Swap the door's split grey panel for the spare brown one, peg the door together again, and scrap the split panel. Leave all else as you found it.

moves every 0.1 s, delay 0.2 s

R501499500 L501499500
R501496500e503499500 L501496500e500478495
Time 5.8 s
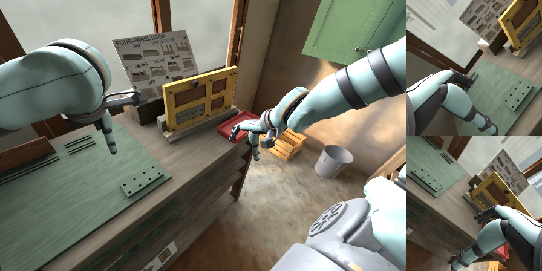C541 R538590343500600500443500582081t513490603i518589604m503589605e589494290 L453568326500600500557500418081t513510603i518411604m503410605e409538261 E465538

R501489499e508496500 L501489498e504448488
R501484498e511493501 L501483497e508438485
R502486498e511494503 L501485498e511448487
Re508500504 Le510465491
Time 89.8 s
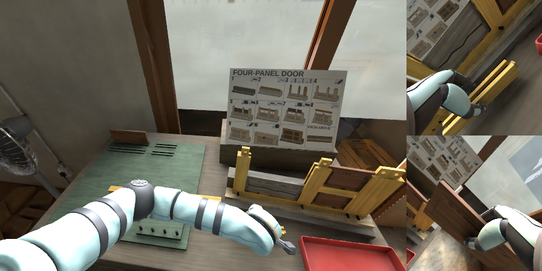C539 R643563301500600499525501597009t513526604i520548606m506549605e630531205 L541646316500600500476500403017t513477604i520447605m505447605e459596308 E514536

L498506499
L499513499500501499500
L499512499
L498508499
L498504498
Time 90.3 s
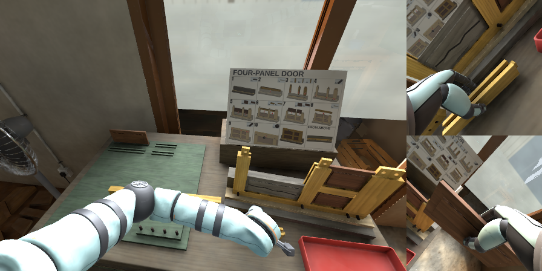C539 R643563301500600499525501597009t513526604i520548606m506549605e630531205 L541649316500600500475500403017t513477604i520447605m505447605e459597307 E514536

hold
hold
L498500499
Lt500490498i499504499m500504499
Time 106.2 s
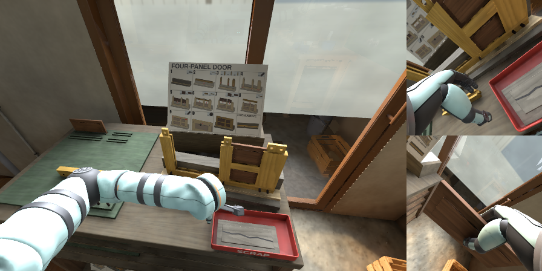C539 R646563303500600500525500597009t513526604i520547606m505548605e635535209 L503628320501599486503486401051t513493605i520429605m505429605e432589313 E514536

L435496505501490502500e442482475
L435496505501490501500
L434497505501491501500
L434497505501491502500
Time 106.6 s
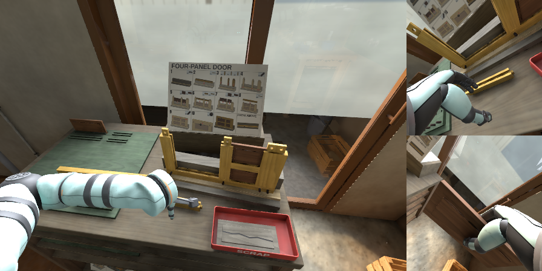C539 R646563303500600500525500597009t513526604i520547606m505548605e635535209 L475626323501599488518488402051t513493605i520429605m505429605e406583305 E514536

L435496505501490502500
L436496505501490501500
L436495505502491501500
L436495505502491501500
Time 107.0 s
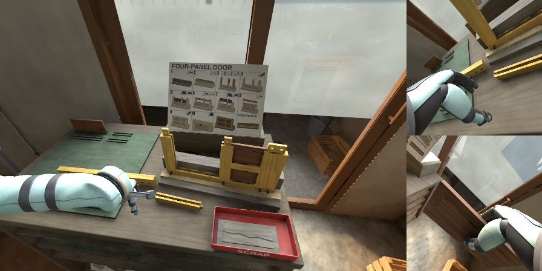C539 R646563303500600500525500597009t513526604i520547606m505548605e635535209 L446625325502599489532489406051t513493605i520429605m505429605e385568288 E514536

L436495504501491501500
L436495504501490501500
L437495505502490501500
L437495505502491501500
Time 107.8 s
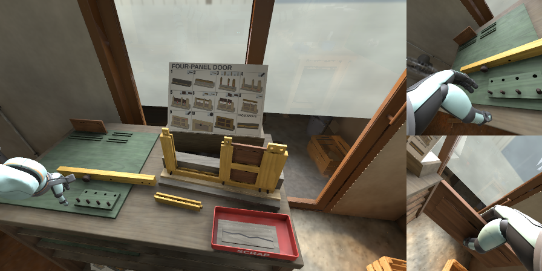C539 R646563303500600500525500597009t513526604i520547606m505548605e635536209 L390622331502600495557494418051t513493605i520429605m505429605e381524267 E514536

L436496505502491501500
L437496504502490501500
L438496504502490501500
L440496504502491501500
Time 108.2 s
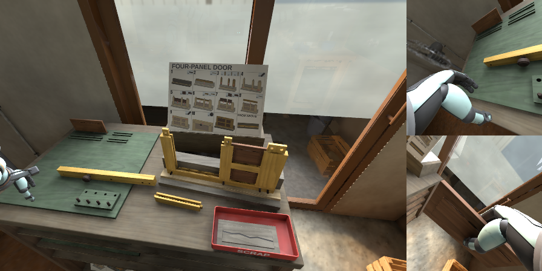C539 R647563303500600500525500597009t513526604i520547606m505548605e635536209 L362621333502600497568496427051t513493605i520429605m505429605e382522267 E514536

L445496504501492501500
L458497503501494501500
L473498502501496501500
L487499500
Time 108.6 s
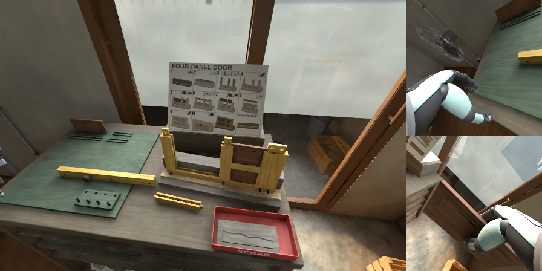C539 R647563303500600500525500597009t513526604i520547606m505548605e636536209 L337619336502600499577498436051t513493605i520429605m505429605e380529268 E514536

L496499499500499501500
hold
hold
hold
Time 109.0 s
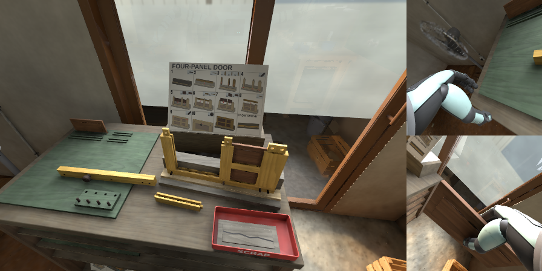C539 R647563303500600500525500597009t513526604i520547606m505548605e636536209 L332619336501600499578499438051t513493605i520429605m505429605e378533268 E514536

hold
L501499498
hold
hold
hold
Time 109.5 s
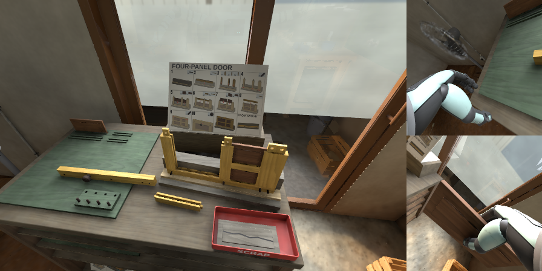C539 R647563303500600500525500597009t513526604i520547606m505548605e636536209 L332619336501600499578499438051t513493605i520429605m505429605e378533268 E514536

B498502497
B495507492
B491513487
B487518482
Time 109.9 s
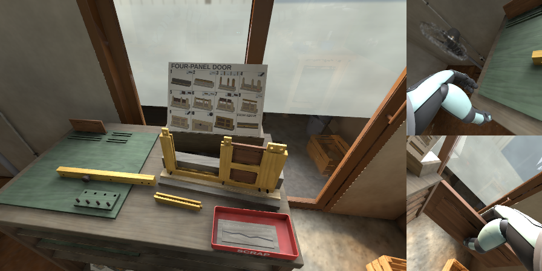C539 R646563303500600500525500597009t513526604i520547606m505548605e635535209 L332619336500600499578499438051t513493605i520429605m505429605e378533268 E514536

B484523477
B481528472
B478532468
L499500500 B475536463
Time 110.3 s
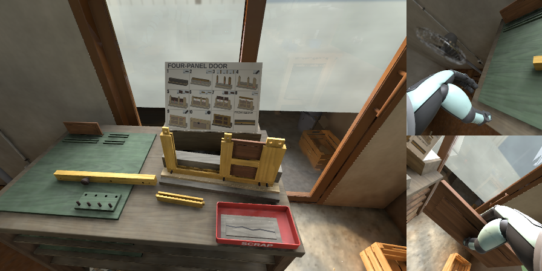C539 R646563303500600500525500597009t513526604i520547606m505548605e636535211 L332619336500600499578499438051t513493605i520429605m505429605e379532267 E514536

B473541459
B470545455
B468548451
B468554445
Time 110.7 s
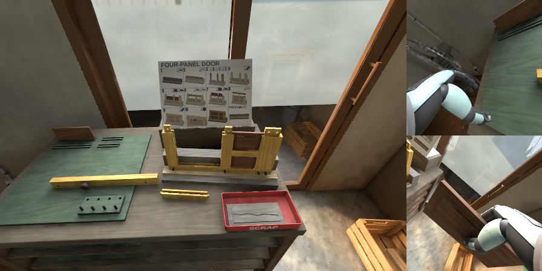C539 R646563303500600500525500597009t513526604i520547606m505548605e637535212 L332619336500600499578499438051t513493605i520429605m505429605e379533267 E514536

B465556445
B462557445
R498497496 B461558443
B462558442
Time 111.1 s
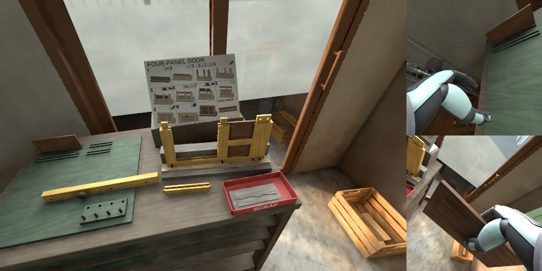C539 R642563302500600500524500597009t512526604i520547606m505548605e629531206 L328619334500600500579500438051t513493605i520429605m505429605e373533266 E514536

R515511507 B465560438
B463560439
Rt502513497i498490496m500495498 B461560441
B461561440
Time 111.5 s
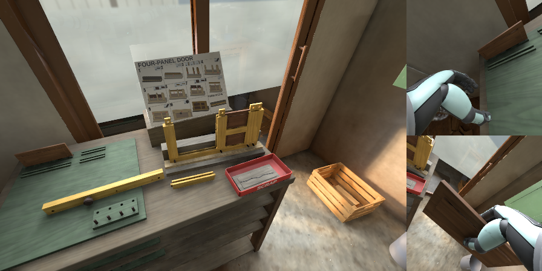C539 R646564303499600500525500597009t512526604i520547606m505548605e637536213 L331618336500600499578500438051t513493605i520429605m505429605e378533266 E514536

B461561440
R486488482 B461557444
R501498482 B466559440
R513508499t503514496 B468554446
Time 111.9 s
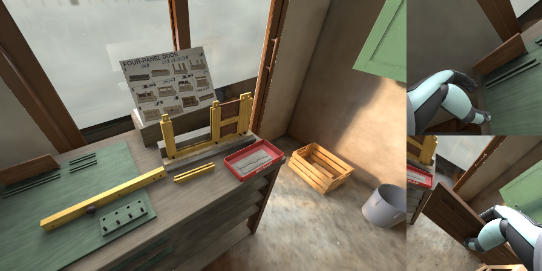C539 R643562301501600499524500597009t512526605i520547606m505548605e636530207 L330620332501600499579499438051t513493605i520429605m505429605e379532262 E514536

R515513515498500502500 B469547452
R510507519 B471542456
B474539459
B475535463
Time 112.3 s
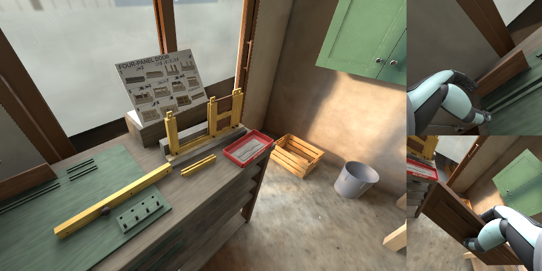C539 R647563303500600500524500597009t512525605i520546606m505548605e639535213 L333619337501600499578499438051t513493605i520429605m505429605e381533268 E514536

B477531468
R500497494 B480527472
R504502500500500500500 B482522476
B487518481
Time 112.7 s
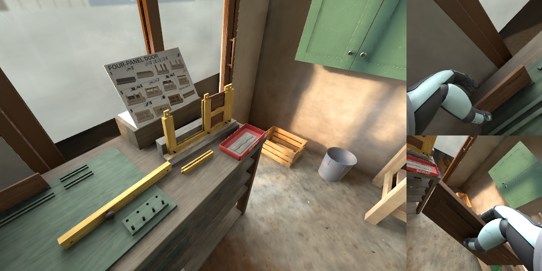C539 R647562303501600500525500597009t512525605i520546606m505548605e639535212 L333620336501600500578499438051t513493605i520429605m505429605e381532268 E514536

Rt504515496 B490516485
B493512490
hold
L514495496
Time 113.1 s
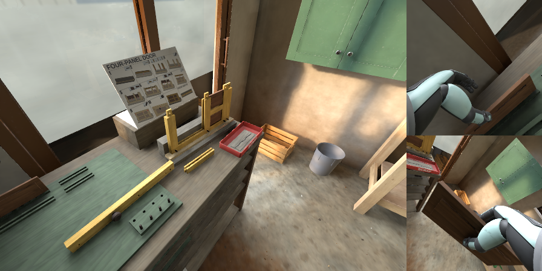C539 R652561303501600500525500597009t512525605i520546606m505548605e644537209 L337621335501600499578498438051t513493605i520429605m505429605e388530266 E514536

R513508494 L517494496
L515497498
R502504496 L509501499502496498500
hold
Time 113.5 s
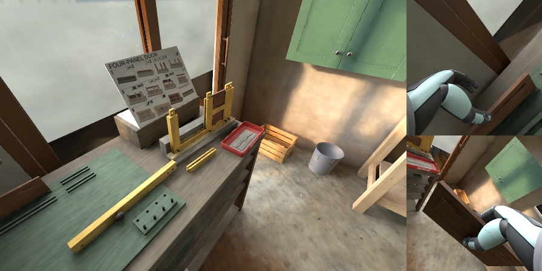C539 R656563301501600500525500597009t513526605i520547606m505548605e644537207 L340619334499600498576499435051t513493605i520429605m505429605e389526266 E514536

hold
R498501497499500501500 L504502499
R501503496 L507500498501498500500
hold
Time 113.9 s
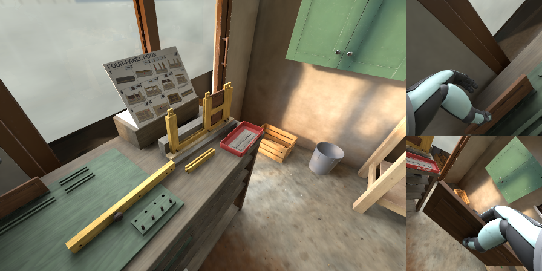C539 R654562301501600500525500597009t513526605i520547606m505548605e644536206 L340620334502600499578498437051t513493605i520429605m505429605e389527266 E514536

R504503497 L508502498501499500500t500498500i500504500m500503500
L507512497t500496500i500505500m500505500
L506522496i500505500m500505500
L506530495501497500500t499496500i500505500m500505500
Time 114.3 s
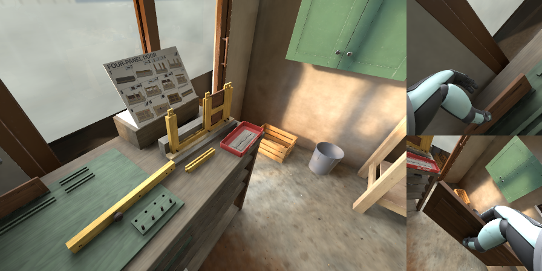C539 R655563301500600499525500597009t513526605i520547606m505548605e644537207 L340620334501600499577498436050t513493605i520430605m505429605e389527266 E514536

L506533495t499496500i500505500m500505500
L507529496t500496500i500505500m500505500
L508522496502497499500t500496500i500505500m500505500
L508512496502497499500t500496500i500505500m500505500
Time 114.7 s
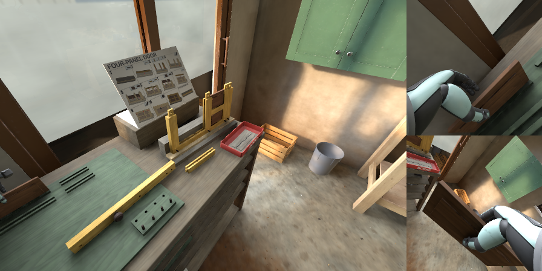C539 R655562302501600499525500597009t513526605i520547606m505548605e644537207 L340631333501600498578498437039t513488605i520437605m505436605e386535266 E514536

Lt500495500i500505500m500505500
Lt500495500i500505500m500505500
Lt500494500i500505500m500505500
Lt500494500i500505500m500505500
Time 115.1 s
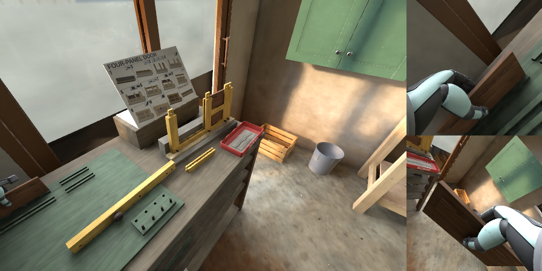C539 R655562301500600499525500597009t513526605i520547606m505548605e644537207 L340637333501600498577498436026t513482605i520444605m505443605e384541267 E514536

R501503497 Lt500494500i500505500m500505500
Lt500495500i500505500m500505500
Lt500494500i500505500m500505500
Lt500499500i500501500m500505500
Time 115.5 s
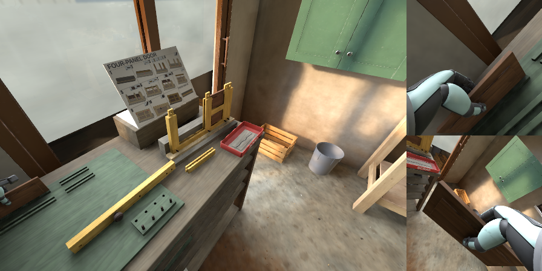C539 R655563302501600499525500597009t513526605i520547606m505548605e644537207 L340637333501600498577498436014t513475605i520450605m505449605e384541267 E514536

Lt500495498i499502499m500501499
Lt501490497i499504499m500503498
Lt501485495i499506498m499505497
Li499507498m499506497
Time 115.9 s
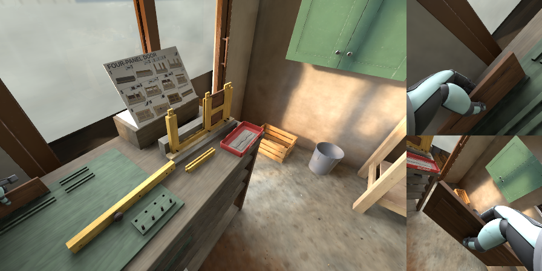C539 R655563302500600499525500597009t513526605i520547606m505548605e644537207 L340637333501600498577498436011t513475605i520451605m506451606e384540267 E514536

L507499497t501486496i498508497m499507497
L507493497m500507497
L508485496
L511478493
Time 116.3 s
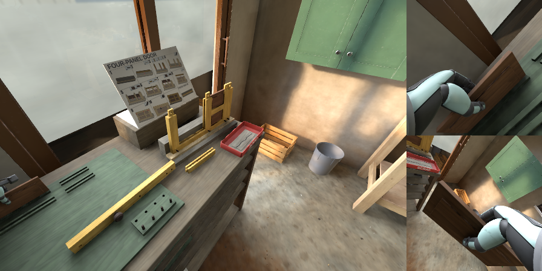C539 R655563301501600499525500597009t513526605i520547606m505548605e644537207 L340637333501600498577498436009t513473605i520451606m505451605e384540266 E514536

L514473491502496499500
L516468490
L518466489502496499500
L517472490
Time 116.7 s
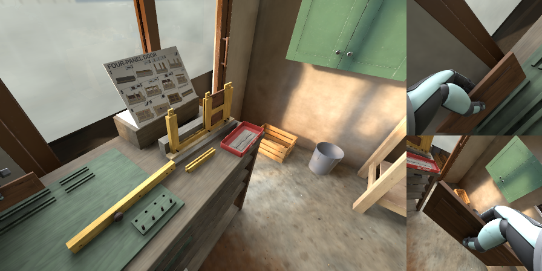C539 R655563301501600499525501597009t513526605i520547606m505548605e644537207 L343626331500600498576499435009t513473605i520451605m505452605e387531266 E514536

L514480492502496498500
L510491494
hold
L507503497
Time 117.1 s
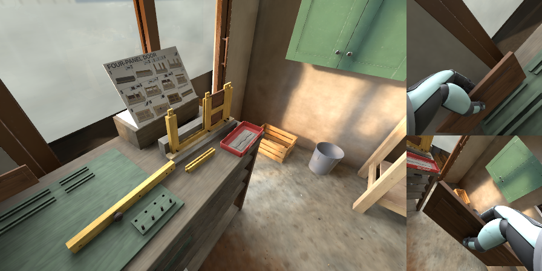C539 R655563302500600499525501597009t513526605i520547606m505548605e644537207 L346615329500600499577499436009t513473605i520451605m505452605e393517265 E514536

hold
hold
hold
L509503497
hold
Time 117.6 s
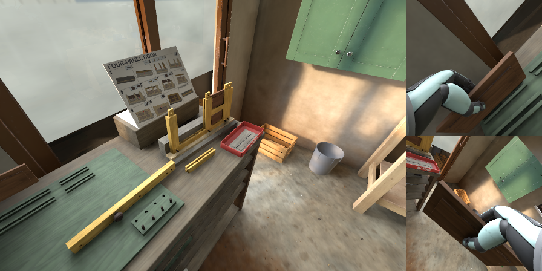C539 R655563301501600499525501597009t513526605i520547606m505548605e644537207 L346615328501600499577498436009t513473605i520451605m505452605e394517265 E514536

L509503497
hold
L507502497
hold
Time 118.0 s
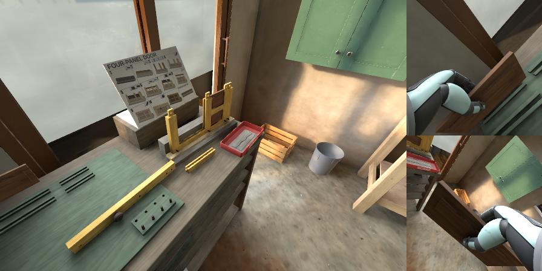C539 R655563302500600499525501597009t513526605i520547606m505548605e644537207 L346615329501600499577498436009t513473605i520451605m505452605e394517265 E514536

B501499501
B504496506
B509491514
B514485522
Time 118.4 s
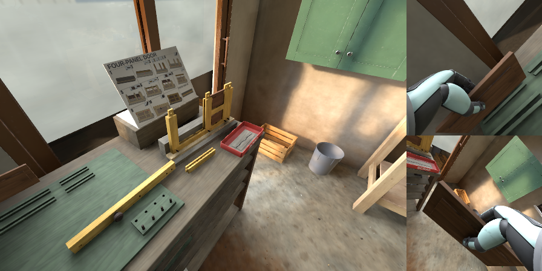C539 R655562302501600499525500597009t513526605i520547606m505548605e644537207 L347615329501600499577498437009t513473605i520451605m505452605e394517265 E514536

B519480529
L504503501499501501500 B525475537
B530470545
Rt504515495i498492497 L487510503 B535466551
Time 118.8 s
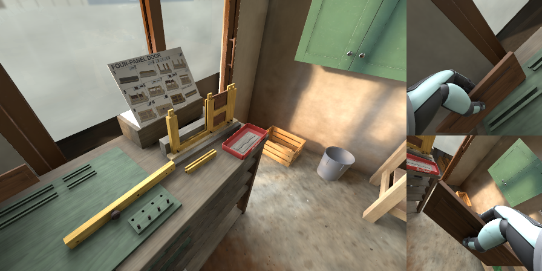C539 R651564302499600500525501597009t513526605i520547606m505548605e637536209 L343613330501600500578500437009t513473605i520451605m505452605e387518268 E514536

R489494505500500499500 L489505504 B539463557
R499498504 L496498504501501501500 B542460563
L502493502 B545457566
R508502499501500501500 B548454569
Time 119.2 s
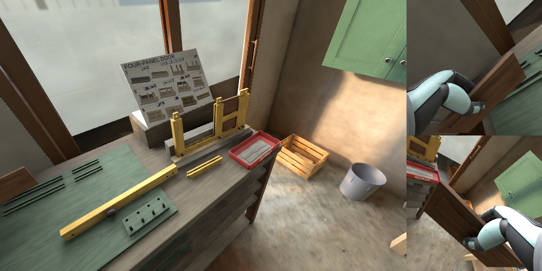C539 R647562303501600500525500597009t513526605i520547606m505548605e637536210 L340616330501600499578498437009t513473605i520451605m505452605e384522268 E514536

B549452572
B552452576
B554452577
B551452574
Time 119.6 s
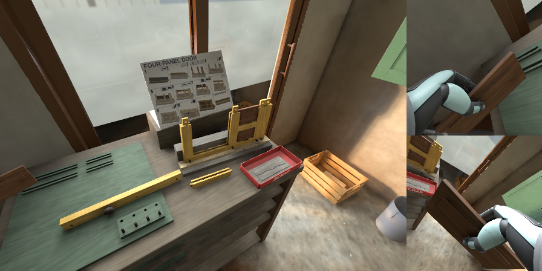C539 R648562303500600500525500597009t514526605i520548606m505548605e637536206 L340615329500600500577500437009t513473605i520451605m505452605e385521264 E514536

R496499485 B551446581
R489494491500500499500 B549449578
R492498503 B546457569
R492501510 B545458565
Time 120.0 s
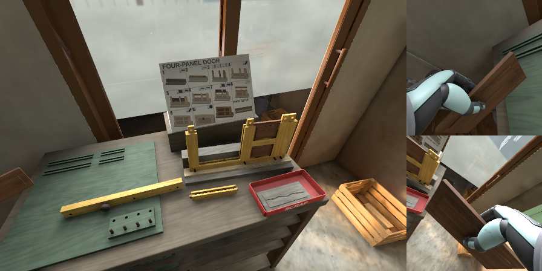C539 R645563302500600501525500597009t514526605i520548606m505548605e631532207 L337613328499600501577501437009t513473605i520451605m505452605e380520267 E514536

B543461558
Rt501514495i498490496 B537467553
B532472547
B526476540
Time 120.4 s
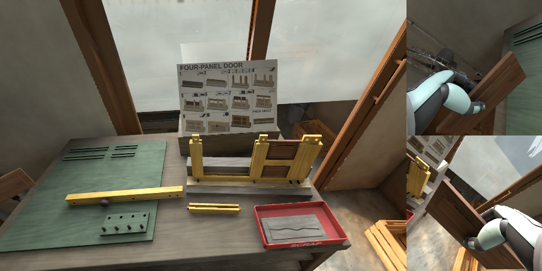C539 R643563302500600499525501597009t514526605i520548606m505548605e630533205 L335615328500600500577500437009t513473605i520451605m505452605e378523264 E514536

B522479534
B518483527
R500498501 B512488518
B506493510
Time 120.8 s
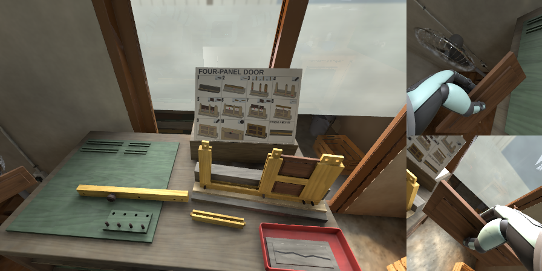C539 R647562303500600500525500597009t513526604i521547606m505548605e638536212 L339615330500600500577500436009t513473605i520451605m505452605e384522267 E514536

R492493495501500499500
hold
hold
R502501500
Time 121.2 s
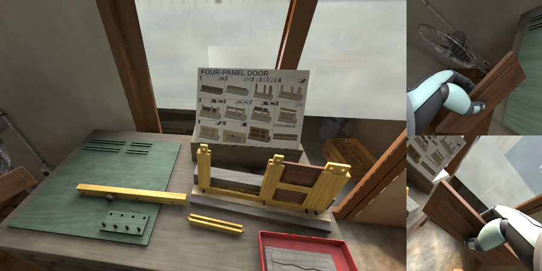C539 R646563303500600500525500597009t513526604i521547606m505548605e634535208 L338615330500600500577500436009t513473605i520451605m505452605e382521266 E514536

hold
hold
hold
hold
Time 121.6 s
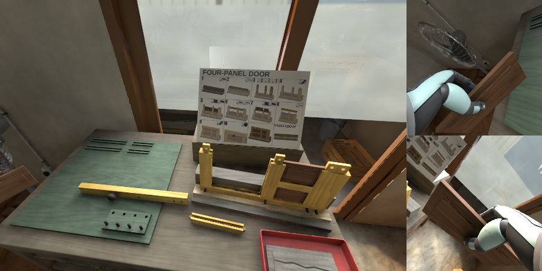C539 R647563303500600500525500597009t513526604i521547606m505548605e636536210 L339615330500600500577500436009t513473605i520451605m505452605e383522268 E514536

hold
hold
hold
Le497502496
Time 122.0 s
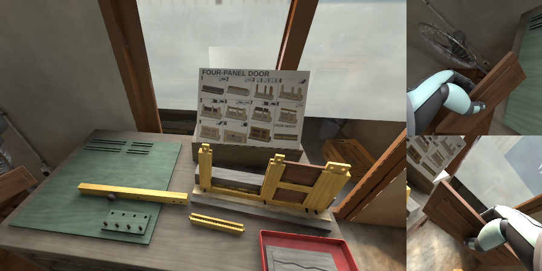C539 R647563303500600500525500597009t513526604i521547606m505548605e636536209 L339615330500600500577500436009t513473605i520451605m505452605e383522267 E514536

Rt503515496
Le496504494
L501498499
L511496500500502500500
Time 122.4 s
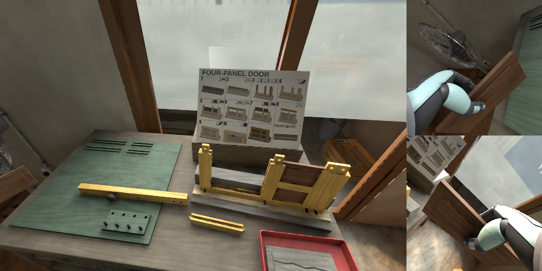C539 R647563303500600500525500597009t513526604i521547606m505548605e636536209 L339615330500600500577500436009t513473605i520451605m505452605e382522266 E514536

L523494500499504500500
L539491502499506499500e505488493
L553488503498509499500t500486496i499507498
L561487503498510499500
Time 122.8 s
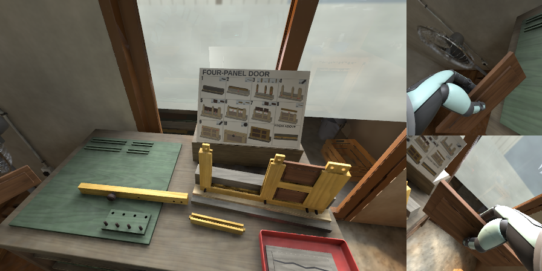C539 R647563303500600500525500597009t513526605i521547606m505548605e636536209 L344614331500600499575500434009t513473605i520451605m505452605e382521265 E514536

L563486504498511499500
L563487504498511498500
L564487504497511498500
L564487504497511498500
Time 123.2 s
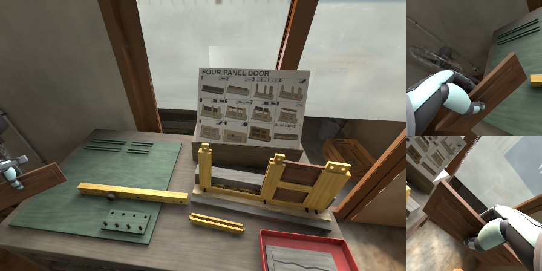C539 R647563303500600500525500597009t513526605i521547606m505548605e635536209 L368609333500600497565497424009t512473605i520452606m505451605e385515261 E514536

L564487504497511498500
L564487504498511498500
L564487504498511498500
L564487504497511499500
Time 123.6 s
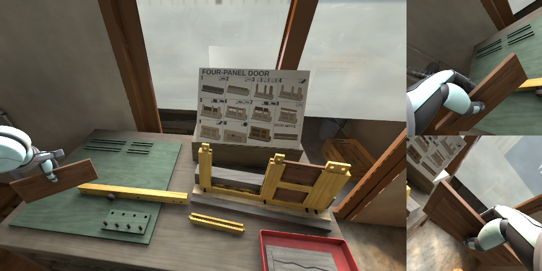C539 R647563303500600500525500597009t513526605i521547606m505548605e635536209 L396604335500600493552493415009t512473605i520452606m505451605e385515262 E514536

L563488504497511499500
L562488504498510498500e491573541
L563487504498510498500e509565552
L565487505498511499500
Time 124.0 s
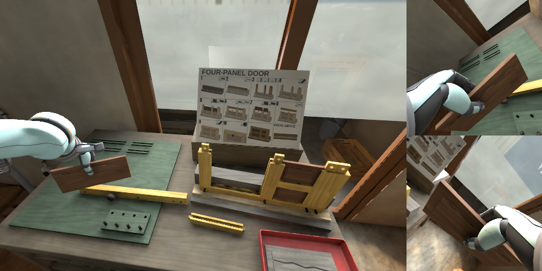C539 R647563303500600500525500597009t513526605i521547606m505548605e635536209 L424599337500599489537490408009t512473605i520452606m505451605e379532272 E514536

L565488504498512499500t502486496
L565487503498511499500
L564486503498511499500
L563486503498511499500
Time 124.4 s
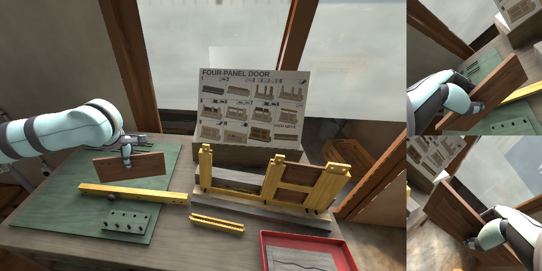C539 R647563303500600500525500597009t513526605i521547606m505548605e636536209 L453594339500599486521486403009t512473605i520452606m505451605e389555295 E514536

Rt504515495 L562487503498511498500e552504536
L562487504498511498500e555504531
L561487504498510498500e556502525
L562487504498510498500e558501520
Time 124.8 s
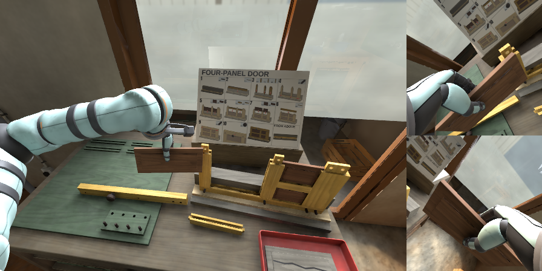C539 R647563303500600500525500597009t513526605i521547606m505548605e635535209 L481589340497598482505482402009t512473605i520452606m505451605e410556315 E514536

L562487503498510498500e559501514
L559488503498510498500e557502509
L554488503499510498500e553503503
L541492502499507498500
